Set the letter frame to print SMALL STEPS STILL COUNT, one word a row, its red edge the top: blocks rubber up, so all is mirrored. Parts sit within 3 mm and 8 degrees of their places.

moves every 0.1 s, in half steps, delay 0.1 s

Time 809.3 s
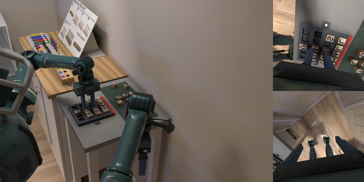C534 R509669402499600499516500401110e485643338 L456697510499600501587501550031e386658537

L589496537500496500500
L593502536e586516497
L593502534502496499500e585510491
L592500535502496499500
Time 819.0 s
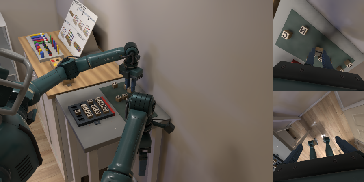C534 R509669402499600499516500401110e485643338 L498694540501600502588501452023e427660529

L453492480498398501500
L452496478498394501500
L452500478498394501500
L452500481500394500500
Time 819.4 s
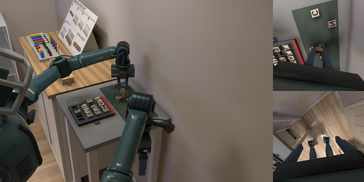C534 R509669402499600499516500401110e485643338 L489693535499600502596501528023e416662533

L450500482500392500500
L450500479500392500500
L450500479498392501500
L450500479498394501500
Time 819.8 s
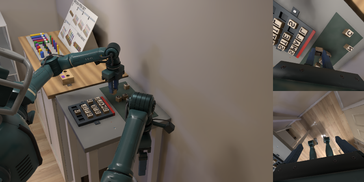C534 R509669402499600499516500401110e485643338 L478693532498600501546500589023e405662536

L449500480500392500500
L450500482500392500500
L449500480498390501500
L449500478497392500500
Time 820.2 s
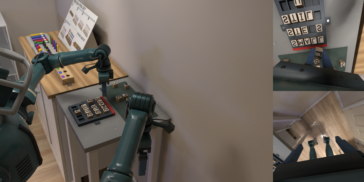C534 R509669402499600499516500401110e485643338 L468693529498600499476500597023e397660537

L449498478500394500500
L449498480500392500500
L449500480500392500500
L450500479498392501500
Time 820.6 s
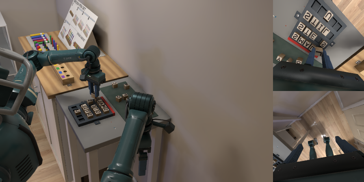C534 R509669402499600499516500401110e485643338 L456693525500600498413501549023e385657537

L453500480498394501500e455492496
L453500482498394501500
L459504485500410500500
L473510490500438500500
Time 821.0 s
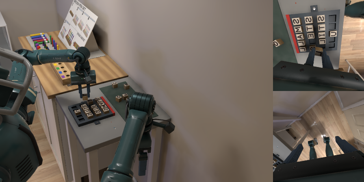C534 R509669402499600499516500401110e485643338 L444693520501600498404501471023e375654535

L486512495498466501500
L496508498498486501500
L499504498
hold
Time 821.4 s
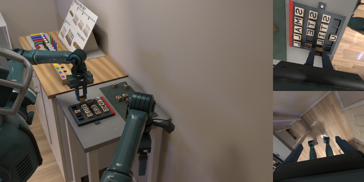C534 R509669402499600499516500401110e485643338 L441695519502600498413501451023e370653534

hold
hold
L500510503
L498520504
L498522504
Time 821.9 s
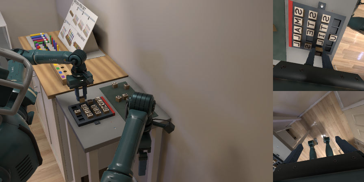C534 R509669402499600499516500401110e485643338 L441696519501600498413501451023e370653534

L500518500
L500516500
L500516500
L500514500
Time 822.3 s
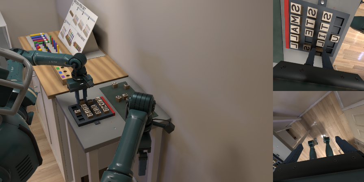C534 R509669402499600499516500401110e485643338 L441700519501600498413500451023e369652533

L500514500
L500518500
L500520500
hold
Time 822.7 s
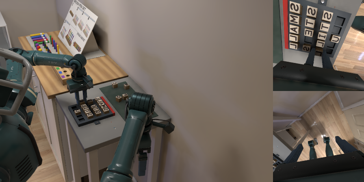C534 R509669402499600500516500401110e485643338 L441701519502600499413501451023e369652533

hold
L500502500
L500488500
L500480500
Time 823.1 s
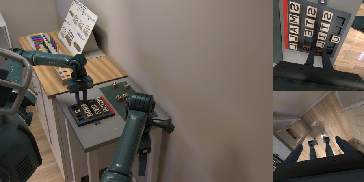C534 R509669402499600499516499401110e485643338 L441701519501600499413501451023e369652533

L499478498
L500486500
L501494502
hold
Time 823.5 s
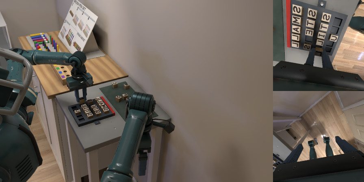C534 R509669402499600499516500401110e485643338 L441697519502600498413501451023e369652533

L500498500
hold
hold
L502506499496500498500
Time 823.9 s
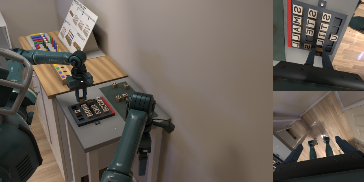C534 R509669402499600499516500401110e485643338 L441697519502600498413501451023e369652533

L503512498492500496500
L503514498
L502514499
L499516498499500498500
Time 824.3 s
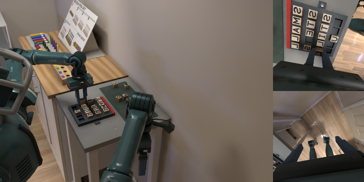C534 R509669402499600499516500401110e485643338 L441699519503600495413500451023e368652533

L499516498
L500514500e500506500
L501514502
L503510500
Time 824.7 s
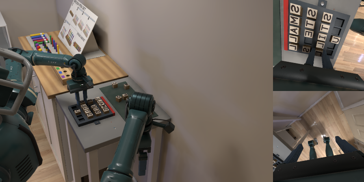C534 R509669402499600499516500401110e485643338 L441702519504600494413501451023e367652533

L502506499
L500504500
hold
hold
